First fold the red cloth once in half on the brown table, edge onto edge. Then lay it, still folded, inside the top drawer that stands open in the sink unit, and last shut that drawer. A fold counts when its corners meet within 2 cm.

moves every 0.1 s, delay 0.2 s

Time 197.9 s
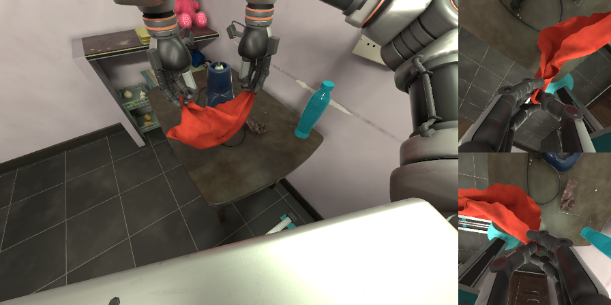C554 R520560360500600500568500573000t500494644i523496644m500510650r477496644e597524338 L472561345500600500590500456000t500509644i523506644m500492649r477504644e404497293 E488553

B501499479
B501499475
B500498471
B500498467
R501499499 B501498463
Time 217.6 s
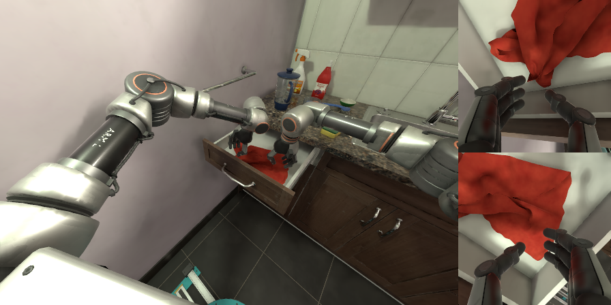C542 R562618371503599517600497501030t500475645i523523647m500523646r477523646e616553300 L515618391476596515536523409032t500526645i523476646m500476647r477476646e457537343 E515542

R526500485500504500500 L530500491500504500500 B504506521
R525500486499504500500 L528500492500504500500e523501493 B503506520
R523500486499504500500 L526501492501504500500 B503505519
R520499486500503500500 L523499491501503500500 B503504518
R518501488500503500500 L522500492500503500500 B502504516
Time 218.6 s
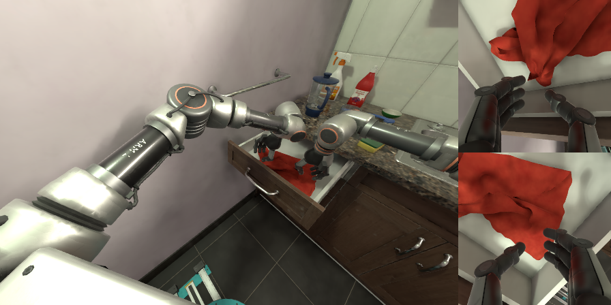C542 R586618356505599516599497487030t500475645i523523647m500523646r477523646e637552284 L543618383478596518522523405032t500526645i523476646m500476647r477476646e480542338 E515542

R503500497 L505499498500501499500 B501501504
R501500499 L502500499
hold
hold
hold
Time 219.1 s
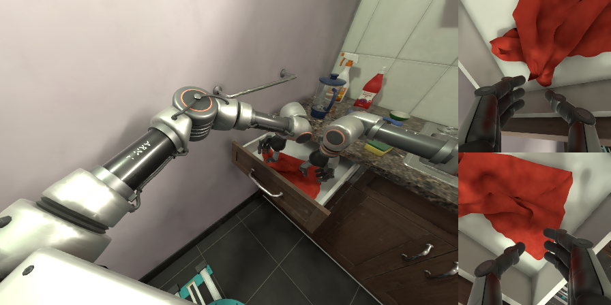C542 R589618353505599515599497485030t500475645i523523647m500523646r477523646e639552281 L547618381479596518521523405032t500526645i523476646m500476647r477476646e483543336 E515542

hold
hold
E493501
E471502
E441503
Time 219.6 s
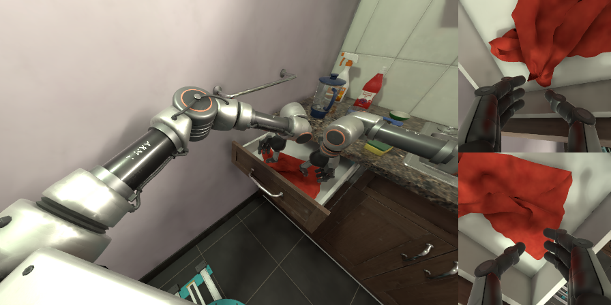C542 R589618354505599515599497485030t500475645i523523647m500523646r477523646e639552281 L547618381479596518521523405032t500526645i523476646m500476647r477476646e483543336 E515542

E416504
E409504
E425503
hold
hold
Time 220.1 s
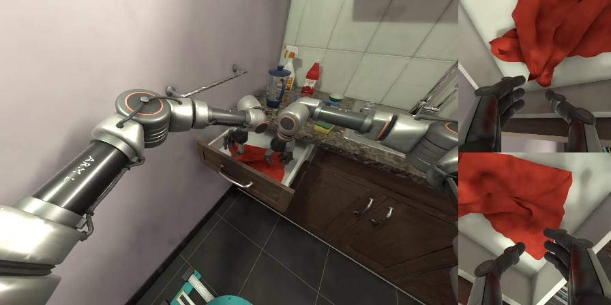C543 R542618376500599516598497520030t500475645i523523647m500523646r477523646e613552325 L493618387474596510553523418032t500526645i523476646m500476647r477476646e448542323 E495543

hold
hold
hold
hold
hold
R499498502499508501500 L499500501501498499500
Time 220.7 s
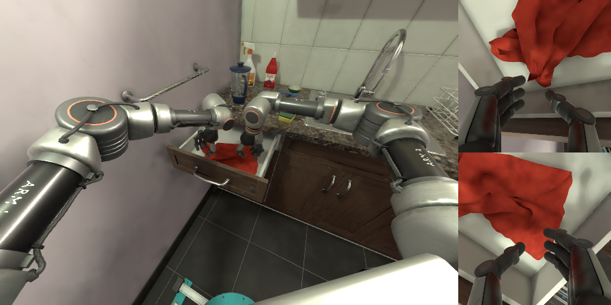C543 R526618379498599516595497531030t500475645i523523647m500523646r477523646e603552336 L476618385473596507561523424032t500526645i523476646m500476647r477476646e438542316 E489543

R497496504499517502500 L499500501501496499500
R495495506498524503500 L498500502502495499500
R495493507498529504500 L497500502502494498500
R495493508498533504500 L496499503502492498500
R494493508497535504500 L497499503503492498500
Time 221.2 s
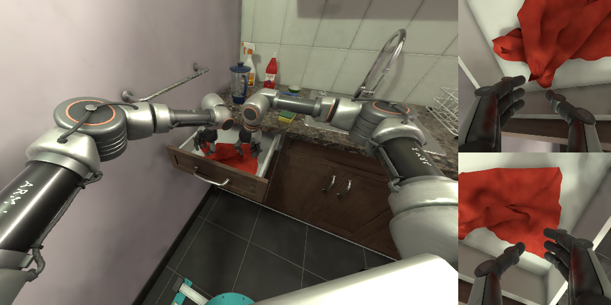C543 R525616381499599514600501503030t500475645i523523647m500523646r477523646e601552337 L475618386474596508566523429032t500526645i523476646m500476647r477476646e437542316 E488543

R494494508497536504500 L498499502503493497500
R495495509498536503500 L497500502502493497500
R495496509498536503500 L497500503502493498500
R496498509498536503500 L498500503502493498500
R497501509498536503500 L498500503501494498500
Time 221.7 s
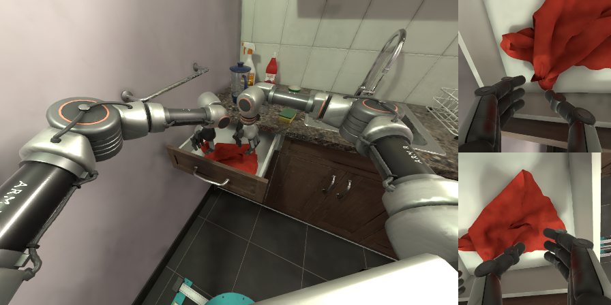C543 R521612386500600510575506435030t500475645i523523647m500523646r477523646e594551339 L474617387478597509577523441032t500526645i523476646m500476647r477476646e435542316 E488543

R496502508498536502500 L498500503501494498500
R497502509498536502500e489499503 L499500502501494498500
R497503509498536502500 L499500502501495498500
R498505510498536502500 L499500501501496499500
R498507510498536502500 L499500501501497499500
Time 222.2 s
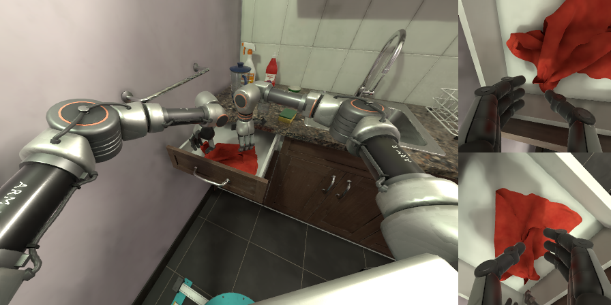C543 R520614391501600505516505401030t500475645i523523647m500523646r477523646e588553341 L473618389481598508584521451032t500526645i523476646m500476647r477476646e434543316 E488543

R498508511499536501500
R499509511499536501500
R499510510499534501500 L500500500
R499510509499531501500
R499508508499526500500
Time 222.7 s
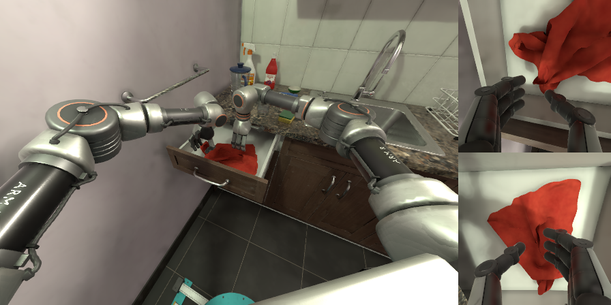C543 R519619396500600501451501413030t500475645i523523647m500523646r477523646e582556342 L472618389481598509586521453032t500526645i523476646m500476647r477476646e433543316 E488543

R499506507499520500500
R500504504500512500500
hold
R500500499500500500500
hold
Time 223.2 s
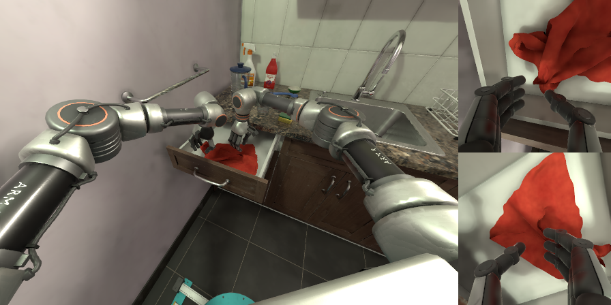C543 R518621399500600500426500433030t500475645i523523647m500523646r477523646e579558342 L472618389481598509586521453032t500526645i523476646m500476647r477476646e433543316 E488543

R500500500i500499499
R501503503t500503499i500497499m500499500r500498500
R502507505t500501500i500499500r500499500
R503513509500499500500t500503500i500498500
R503516512t500506498i500497499m500497499r500497499
R503514511500499500500t500500501i500501500m500499500r500500501 L500500500500499500500
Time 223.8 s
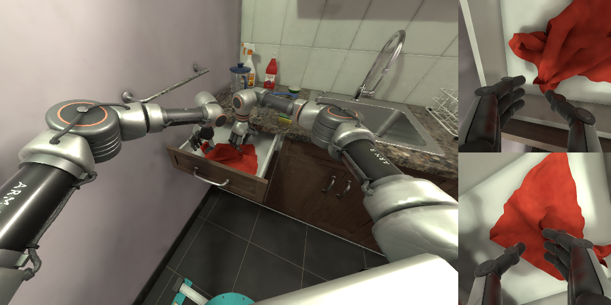C543 R519623400500600500426500432028t500476644i523521646m500523646r477522646e578558342 L472618389481598509586521453032t500526645i523476646m500476647r477476646e433543316 E488543

R502510507r500501500
Rm500501501 L500500500
Rr500501500
Rt500499500
R500500501
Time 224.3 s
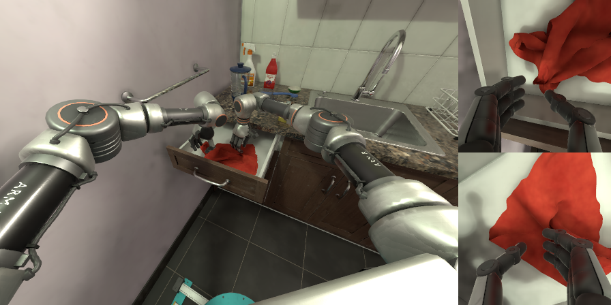C543 R520629404500600499428500431027t500477645i523522646m500522647r477522646e574562342 L472618389481598509586521454032t500526645i523476646m500476647r477476646e433544316 E488543

hold
hold
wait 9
R501502502
R502504505
R503506508
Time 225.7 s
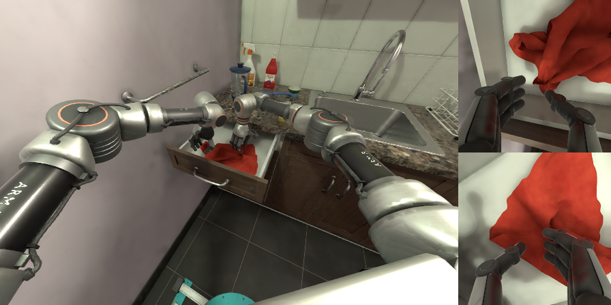C543 R520629405500600500428500431028t500476645i523522646m500522647r477522647e574562342 L472618389481598509586521454032t500526645i523476646m500476647r477476646e433544316 E488543

R503508510
R502510508
R502511505
R501509502
R501505501
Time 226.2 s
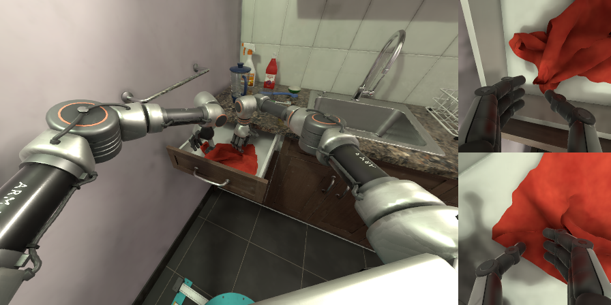C543 R522633409500600499428499431028t500476645i523522646m500522647r477522647e569564342 L472618389481598509586521454032t500526645i523476646m500476647r477476646e434544316 E488543

R500502501
hold
Rr500499500
hold
hold
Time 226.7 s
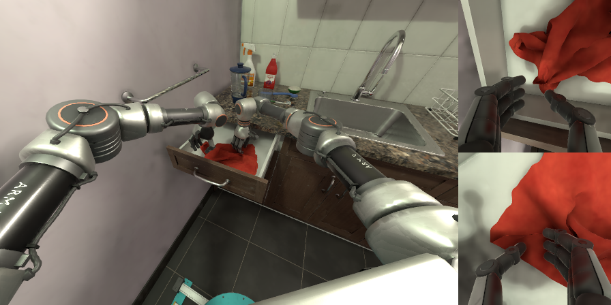C543 R522635409500600500428500431028t500477645i523522646m500522647r477522647e568565342 L472618389481598509586521454032t500526645i523476646m500476647r477476646e433544316 E488543

hold
R500503500
R500504500m500500499
R501505500
hold
R501506501500500500500
Rt500499500
Rm500500501
hold
R500505500
Rt500501500i500498500m500498500r500498500
R501504501t500504500i500496500m500496500r500496500
R501503501i500496500r500496500
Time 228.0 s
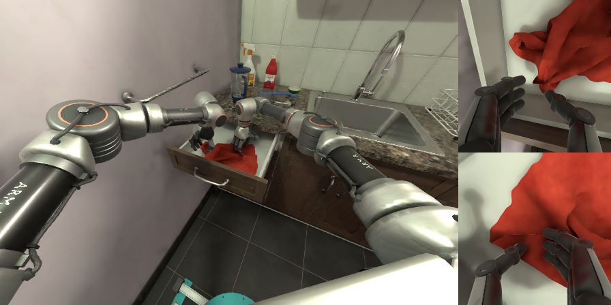C543 R522635410500600500428500431027t500476644i523522646m500521646r477521646e569565342 L472618389481598509586521454032t500526645i523476646m500476647r477476646e433544316 E488543

R500502500i500496500m500496500r500496500
Rt500504500i500496500m500496500r500496500
Ri500496500m500496500r500496500
Rt500504500i500496500m500496500r500496500
Ri500496500m500496500r500496500
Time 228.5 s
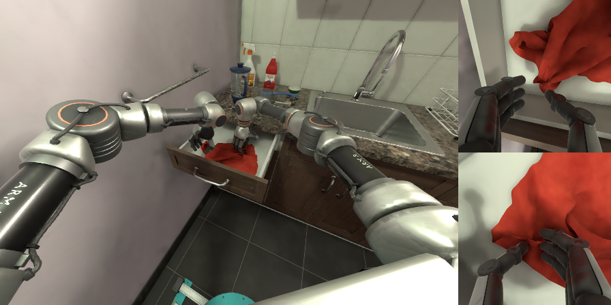C543 R522635409500600500428500431017t500481644i523516646m500516646r477516646e569565342 L472618389481598509586521454032t500526645i523476646m500476647r477476646e433544316 E488543

Rt500504500i500496500m500496500r500496500
Ri500496500r500496500
Rt500504500i500496500m500496500r500496500
Ri500495500r500496500
Rt500504500m500496500r500496500
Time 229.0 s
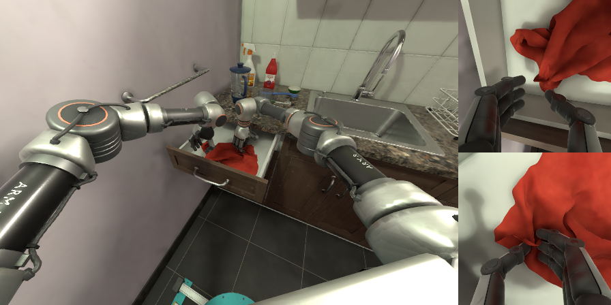C543 R522635409500600500428500431009t500485644i523511646m500511646r477511646e569565342 L472618389481598509586521454032t500526645i523476646m500476647r477476646e433544316 E488543

Ri500495500m500496500r500496500
Rt500504500i500495500r500496500
Ri500495500m500496500r500496500
Rt500504500i500495500m500496500r500496500
Ri500496500m500495500r500496500
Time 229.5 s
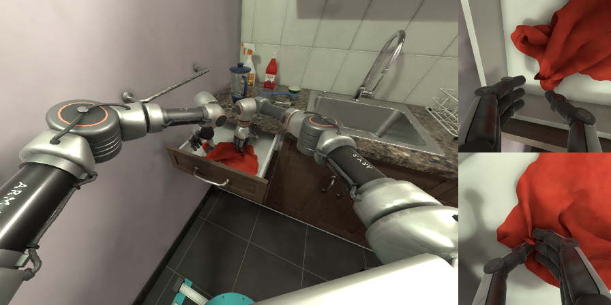C543 R522635409500600500428500431001t500488645i523504647m500507646r477506646e569565342 L472618389481598509586521454032t500526645i523476646m500476647r477476646e433544316 E488543

Rt500505500i500497500m500495500r500495500
Rt500504499i500498499m500497499r500499500
Rt500509496i500496498m500494497r500497498
Rt500515493i500493497m500491496r500494497
R500502500m500490496
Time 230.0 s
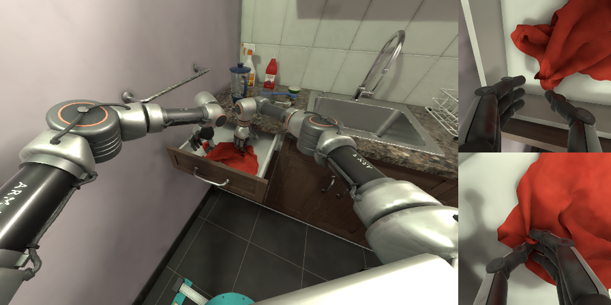C543 R522635409500600500428500431000t500489646i523500646m500507648r477502647e569565342 L472618389481598509586521454032t500526645i523476646m500476647r477476646e433544316 E488543

R501496497
R501489495
R501481493500501500500
R501476490500502500500
R502473489500503500500
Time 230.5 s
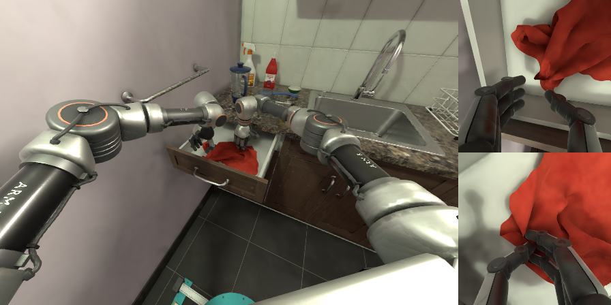C543 R522630407500600500427500431000t500492645i523494644m500509648r477496644e573562342 L472618389481598509586521454032t500526645i523476646m500476647r477476646e433543316 E488543

R503472488499503500500
R503473487499503500500
R503473487499504500500
R503475488500504500500
R503477488500504500500
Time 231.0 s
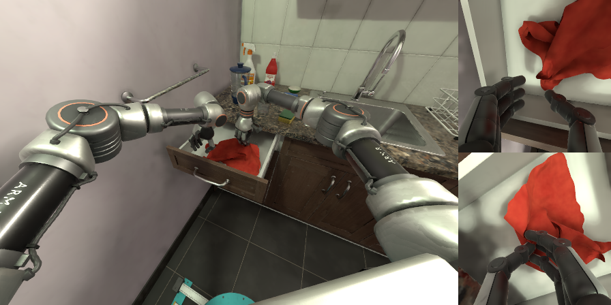C543 R523617401500600500424500435000t500492645i523494644m500509648r477496644e580556342 L472618389481598509586521454032t500526645i523476646m500476647r477476646e433544316 E488543

R503481491499503500500
R502485493499502500500
R500493496
R500498499499501500500
hold
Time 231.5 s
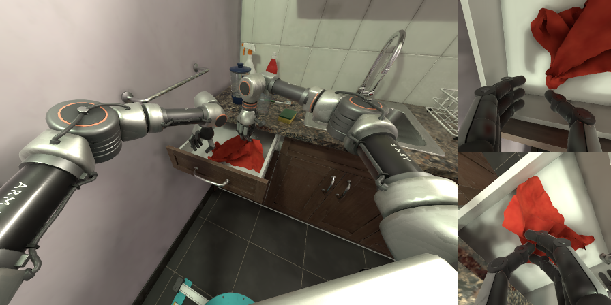C543 R525606396500600501420500440000t500492645i523494644m500509648r477496644e587550341 L472618389481598509586521454032t500526645i523476646m500476647r477476646e433544316 E488543

hold
hold
hold
hold
hold
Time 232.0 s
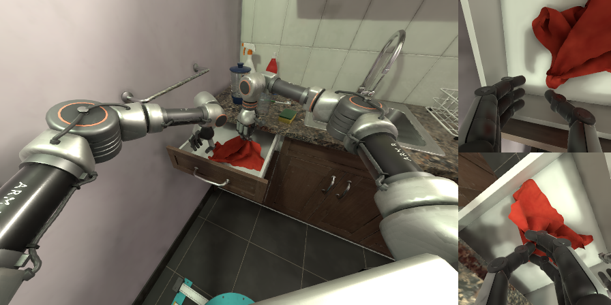C543 R525606396500600500420500440000t500492645i523494644m500509648r477496644e586550341 L472618389481598509586521454032t500526645i523476646m500476647r477476646e433544316 E488543

hold
hold
hold
hold
hold
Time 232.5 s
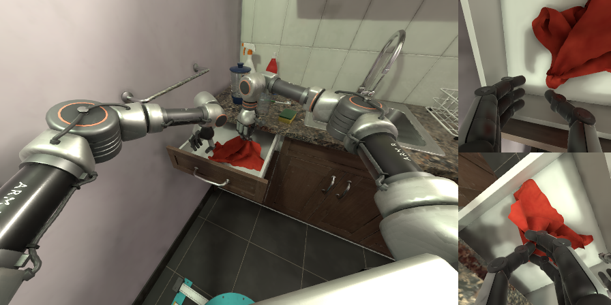C543 R525606396500600500420500440000t500492645i523494644m500509648r477496644e586551341 L472618389481598509586521454032t500526645i523476646m500476647r477476646e433544316 E488543

hold
hold
hold
hold
hold
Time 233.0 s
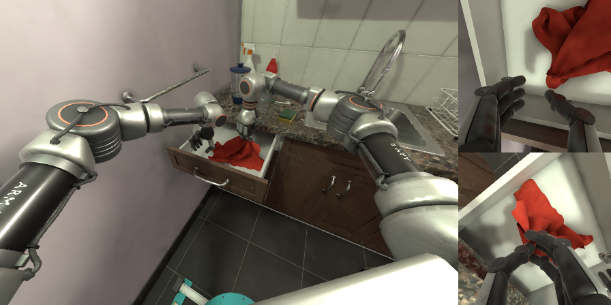C543 R525606396500600500420500440000t500492645i523494644m500509648r477496644e586551341 L472618389481598509586521454032t500526645i523476646m500476647r477476646e433544316 E488543

hold
hold
R500500499
R501501496500501500500
R502503492500502500500
R503505486500503500500
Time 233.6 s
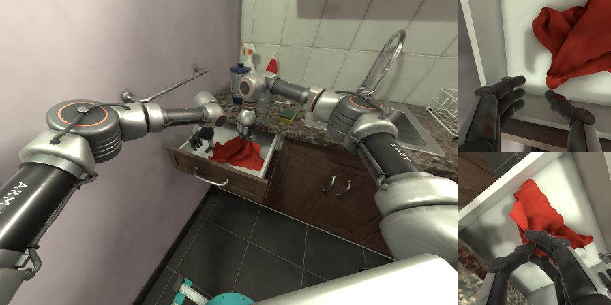C543 R525607395500600500419500441000t500492645i523494644m500509648r477496644e587551341 L472618389481598509586521454032t500526645i523476646m500476647r477476646e434544316 E488543

R505507481500504500500
R506508479500505500500
R506508479500505500500
R504506484499503500500
R502504490499502500500e507499498
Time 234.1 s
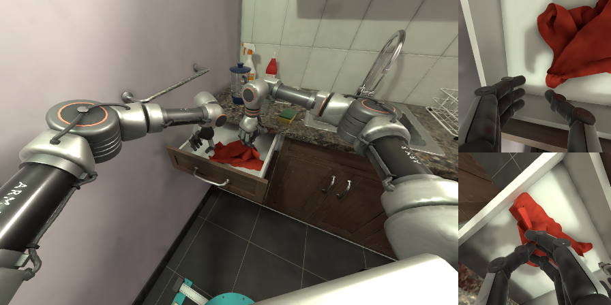C543 R527610387500600500416500446000t500492644i523494644m500509648r477496644e594552339 L472618389481598509586521454032t500526645i523476646m500476647r477476646e433544316 E488543

R501502495
hold
hold
hold
hold
hold
